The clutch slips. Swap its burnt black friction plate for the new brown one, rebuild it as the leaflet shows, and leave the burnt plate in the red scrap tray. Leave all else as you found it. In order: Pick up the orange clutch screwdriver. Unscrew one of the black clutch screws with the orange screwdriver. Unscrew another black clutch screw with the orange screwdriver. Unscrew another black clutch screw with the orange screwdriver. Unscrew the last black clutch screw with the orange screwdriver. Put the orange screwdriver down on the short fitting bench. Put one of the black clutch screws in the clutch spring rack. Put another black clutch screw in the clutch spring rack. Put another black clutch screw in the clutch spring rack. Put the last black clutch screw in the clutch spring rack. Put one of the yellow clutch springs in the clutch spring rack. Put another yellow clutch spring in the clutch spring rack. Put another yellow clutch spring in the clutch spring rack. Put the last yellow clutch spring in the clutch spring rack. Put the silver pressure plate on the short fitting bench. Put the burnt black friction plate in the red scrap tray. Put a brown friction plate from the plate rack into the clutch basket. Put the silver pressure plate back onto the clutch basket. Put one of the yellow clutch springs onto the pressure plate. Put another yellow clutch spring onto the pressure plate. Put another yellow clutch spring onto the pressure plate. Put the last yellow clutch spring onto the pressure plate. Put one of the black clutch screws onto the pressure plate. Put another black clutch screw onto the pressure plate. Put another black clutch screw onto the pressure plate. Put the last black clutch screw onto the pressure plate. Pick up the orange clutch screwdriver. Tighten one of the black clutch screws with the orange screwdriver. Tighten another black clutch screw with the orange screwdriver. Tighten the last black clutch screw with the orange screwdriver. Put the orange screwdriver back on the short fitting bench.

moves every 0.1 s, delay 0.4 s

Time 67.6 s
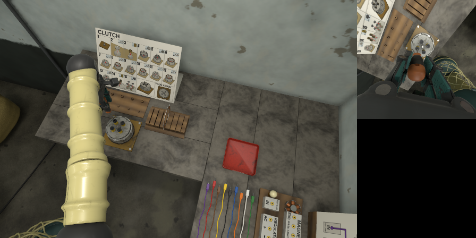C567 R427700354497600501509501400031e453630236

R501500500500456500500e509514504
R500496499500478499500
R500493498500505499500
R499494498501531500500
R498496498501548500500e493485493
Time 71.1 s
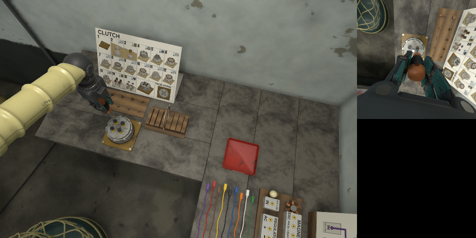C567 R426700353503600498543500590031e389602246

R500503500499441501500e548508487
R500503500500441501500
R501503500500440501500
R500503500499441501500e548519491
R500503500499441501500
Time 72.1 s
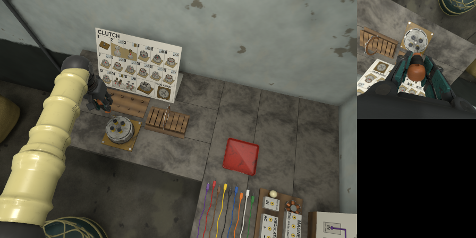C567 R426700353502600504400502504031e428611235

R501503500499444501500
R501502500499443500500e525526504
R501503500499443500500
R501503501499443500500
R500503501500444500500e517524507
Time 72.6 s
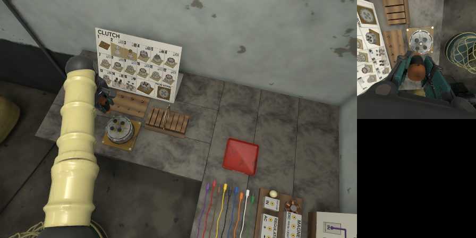C567 R427700353498600503449501414031e447623234

R500503501500444500500
R501502500499444500500
R501502501499443500500e511520508
R500500501500455499500
R500496500500478500500
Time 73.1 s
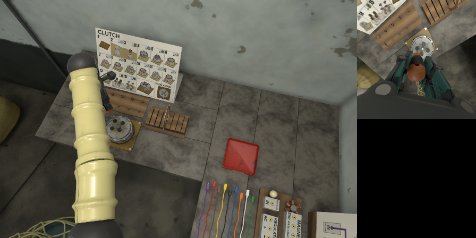C567 R427700353497600500539501408031e457635237

R500494498500506500500
R498494498501532499500
R498497499501547499500e492485493
R499498500500553500500
R500499500500555500500
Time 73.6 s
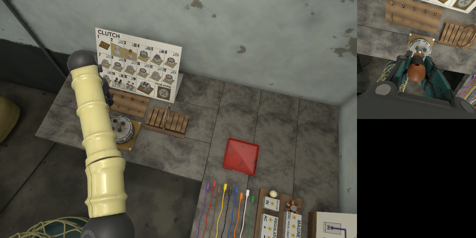C567 R427700354498600496594501465031e461642240

R500499500500555500500e487481494
R500498500500555499500
R501499500500555499500e484480495
R500499500500555500500
R500499499500555500500
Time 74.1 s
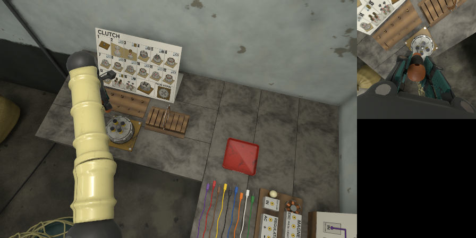C567 R426699353497600500528501404031e456634237

R500499499500555499500
R500499499500557499500e473477498
R500499499500557500500
R501499499500558500500
R500499500500558499500e462479504
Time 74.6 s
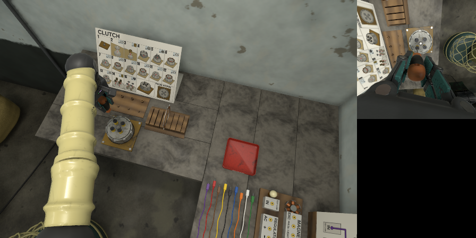C567 R427699353498600502431501427031e446623234

R499498499500558499500
R499499499500558500500
R500499499500558500500e458485508
R499500499500557499500
R499500499500558499500e457490512
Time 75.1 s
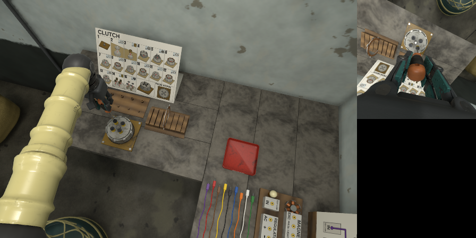C567 R427698353502600503403501526031e429611235

R499499500500558499500
R499499500500557500500
R499500500500555500500
R499504501500536499500e476502512
R498507502500513499500e493503507
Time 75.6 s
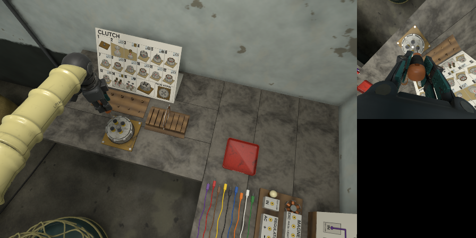C567 R427698352503600500479501598031e406603240

R500507501e500502503
R500503500500500500500e500501501
Re499501501
hold
R500502500500497500500
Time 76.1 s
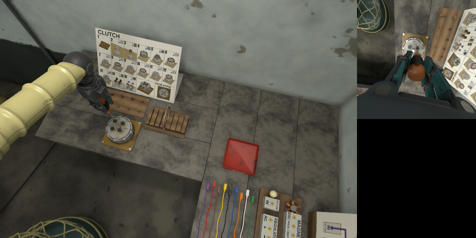C567 R426700353503600498543501590031e391603246

R500502500499477500500
R499502501499454499500
R499502501499443500500
R499502500500440500500e547504485
R499502499500439501500
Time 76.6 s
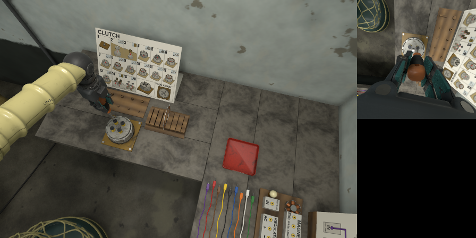C567 R426700353503600498538501593031e391603246

R500503499500439502500
R500503499499439502500
R500503499499440501500e551519489
R501503499499440501500
R502502500499442502500
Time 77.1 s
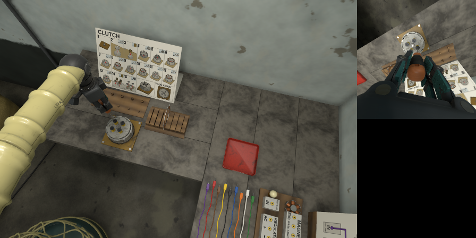C567 R426700353506600501447502585031e410604239

R502498499500462501500
R501493498500487500500
R503492499500516500500
R507494500500539500500e480487501
R510498499500550500500e474485502
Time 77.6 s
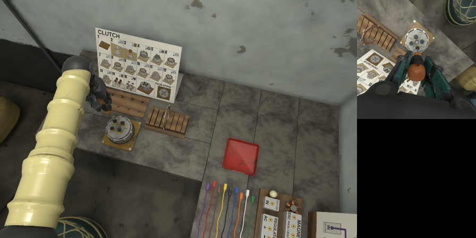C567 R427700353501600504401502484031e433613234

R511500497500552499500e469484503
R510499496500552499500
R509498496500552499500
R509499497500552499500
R509500497500552499500e466492510
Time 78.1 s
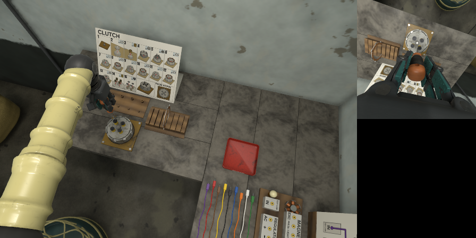C567 R430698352502600503407501536031e429610234

R505500498500551500500
R501499498500552500500
R499501499500552499500
R498504500500549499500e466502516
R500509501500532499500e482504512
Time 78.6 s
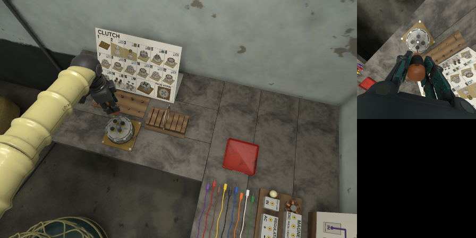C567 R435698351505600500469502595031e410603238

R503511501500512500500e496504508
R503508501
R501504500
hold
hold
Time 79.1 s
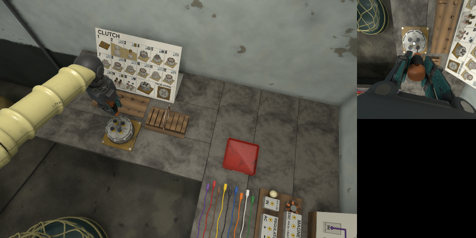C567 R435701350504600496553501585031e393603246

R500504500499475500500
R501504500499450500500
R501504500499441500500e544502483
R501504500499439501500
R500504500499438501500
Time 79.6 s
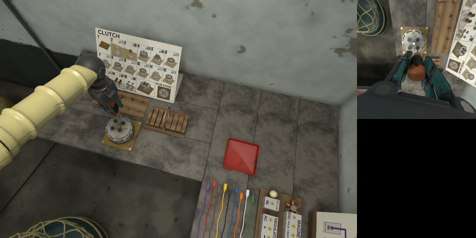C567 R436701351504600497549501587031e393603247

R500505500499438501500
R500505500499439501500e549515485
R500505499499439501500e551519486
R501505499499439501500
R501505499499439501500
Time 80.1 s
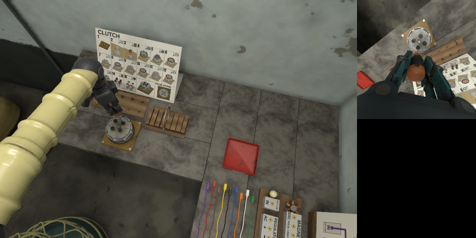C567 R436701351506600501446502584031e413604238

R500505499499441501500e543526493
R501505499499441501500e541528496
R501505499499441501500e537529498
R501505500499442501500e532529501
R500505500499443501500e527528503
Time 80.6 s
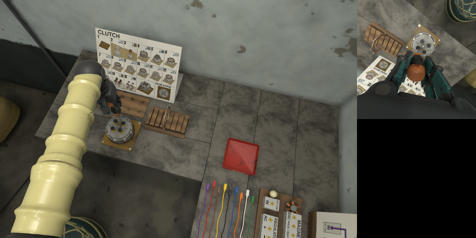C567 R436701351502600505401503489031e436613231

R500505501499444501500e524527505
R500505501499444501500e521527507
R501505501498445501500e519526508
R500505501498445501500e516524508
R500505500499444501500e513522508
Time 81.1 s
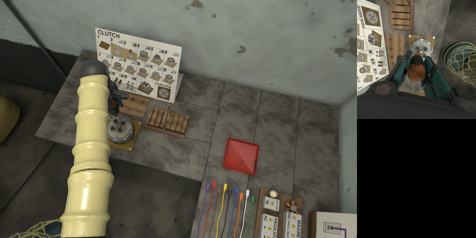C567 R436701350498600504462503408031e453626230

R500505500499444501500e511521508
R500505500499445500500e510520509
R500504501498449500500e508518509
R500498500499467500500e503509506
R500493499499490500500
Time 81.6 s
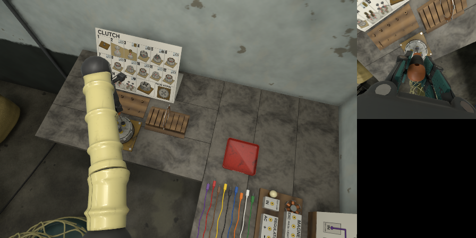C567 R436701351496600500558502419031e462638233

R498492498500519500500
R496495499500541499500
R496498499500552499500e492484494
R499499500500555499500e492485493
R501500500500555500500
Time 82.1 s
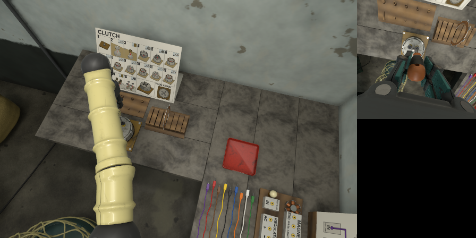C567 R436700351496600496592502460031e465644236

R500499500500555500500
R499499500500555500500
R500499500500555499500e484479494
R501499500500556499500
R501499500500556500500
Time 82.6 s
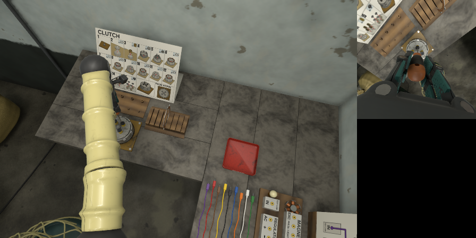C567 R436699351495600500518501402031e460635233

R499499500501556500500e476477498
R499499499500557499500
R500499499500557499500
R499499500500558499500e465477504
R499499499500558500500
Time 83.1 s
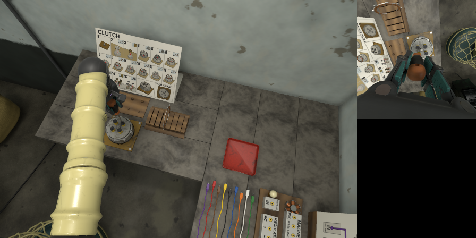C567 R436699351498600504424501435031e449623231

R500499499500558500500
R499499499500557500500
R498499499500558499500e457486512
R499499499500558499500
R500499499500558499500
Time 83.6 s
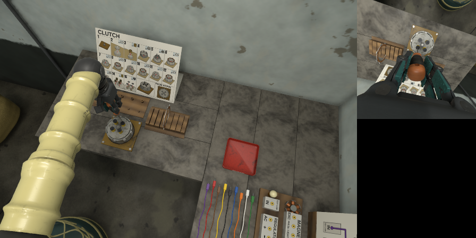C567 R436699351503600504404502527031e432611232

R499499500500558500500
R498499500500558500500e460497518
R499502500500547499500
R501506500500525499500
R501507501
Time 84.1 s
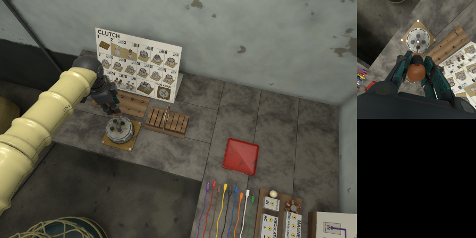C567 R436699350505600499490502599031e408603239

R501505500
hold
hold
hold
R500501500
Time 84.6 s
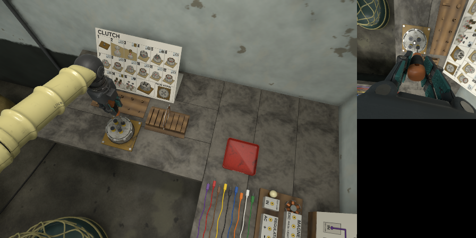C567 R436700350504600497543501590031e395603245

R500498500500499501500
R499497500
R498498500
R499502501
R501506502
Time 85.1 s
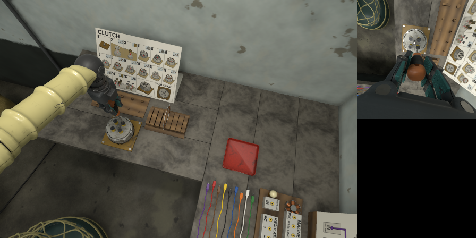C567 R436700350504600497543501590031e395603245

hold
R500504500
hold
hold
R499500500
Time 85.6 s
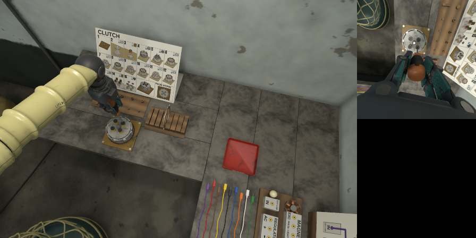C567 R436700351504600497542501591031e396603245

R499497499500500501500
R498497499
R498498500
R499503501
R500507502
hold
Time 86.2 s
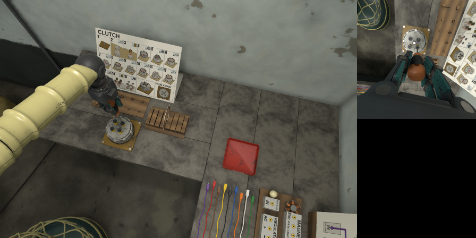C567 R436700350503600497542502591031e396603245

R500502500
hold
hold
R500502500500476501500e521502493
R501502500500452501500
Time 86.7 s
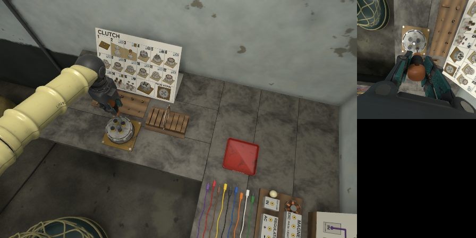C567 R435701351503600497542501591031e396603246

R502503500500443501500e545505484
R501503501500441501500
R500503501500441501500
R499503500500441501500e546512486
R499503500500442502500
R500503500500442502500
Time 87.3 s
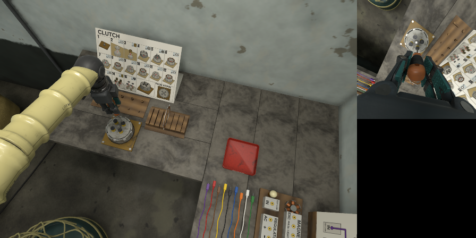C567 R436701351504600499488502599031e408604241

R500502500500441502500e545522489
R500502500500440502500
R501502499500441502500
R500502499500441502500e538526495
R500503500499443501500
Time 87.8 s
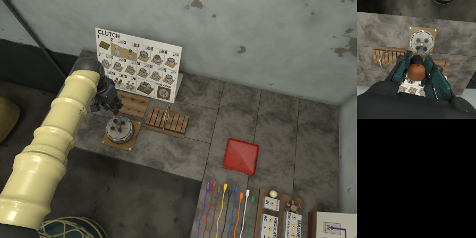C567 R436701351504600502407503536031e429610234

R501503500499443501500e531527500
R501503500499443501500
R501503500500444501500
R500503500500445501500e521525504
R500502501500444501500
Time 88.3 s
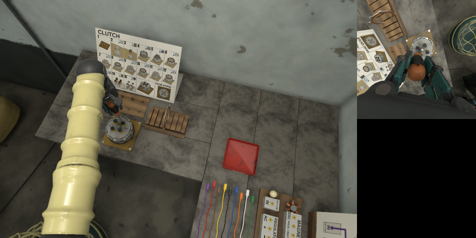C567 R435701351500600504419502442031e448622231

R500502501499444501500
R500502501500444501500e514522507
R500502501500444500500
R500502501500446501500e511520506
R500500501500456501500
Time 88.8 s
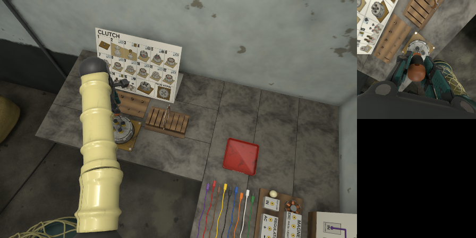C567 R436701351497600501520501402031e459634233

R499496500501477500500
R499493499501503500500
R497493499501530499500
R496496499500547499500e493485495
R498499500500553500500e493486495
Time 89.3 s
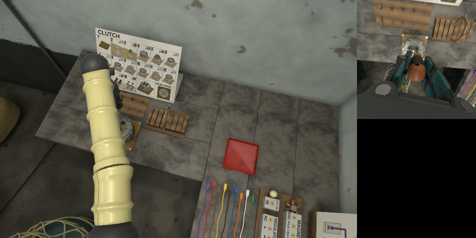C567 R436701351497600497592501460031e464643236

R501500500500554500500
R500500500500555500500
R499499500500555499500e486481495
R500499500500555499500
R501499500500555500500
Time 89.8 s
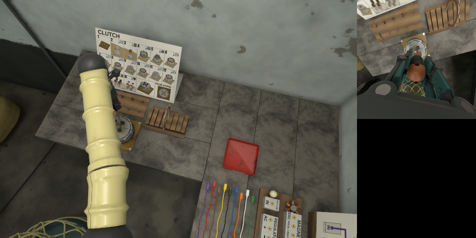C567 R435699351497600499557501418031e462638234

R500498499500555500500
R499499499500556499500e478478498
R499499500500556499500
R500500500500557500500
R500499499500557500500
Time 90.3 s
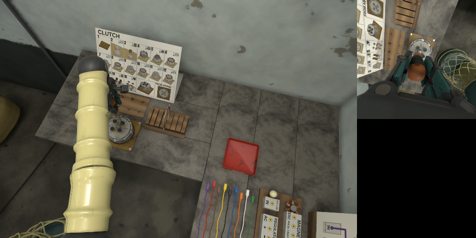C567 R436699351497600502459501409031e453627232

R499498498500558499500e466479504
R500499499500558499500
R500500499500558500500
R500499499500558500500e460484510
R499498499500557499500
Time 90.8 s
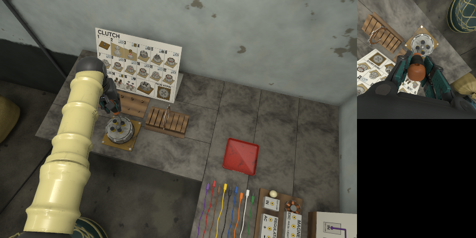C567 R436699351501600503400501492031e438615232

R499499499500558499500e459489513
R499499500500558500500
R499500500500557500500
R499500500500556499500
R499503500500539499500e474500512
